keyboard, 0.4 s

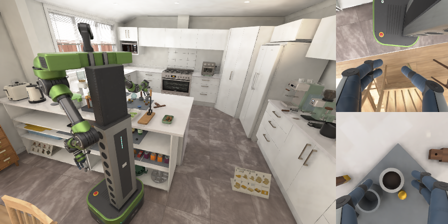R -277 693 1930, 20 97 16, 64 0 -77, 84, tips 0 -51 145, 12 50 146, -12 50 147. L -629 913 801, 0 100 0, 86 0 -51, 40, tips 0 29 145, 12 -28 146, -12 -28 146. Base. Camera 1675, 2 44 90, 100 -4 0

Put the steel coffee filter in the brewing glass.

R> f1 x6 thumb 0 5 -1 index 0 -4 0 middle 0 -5 0
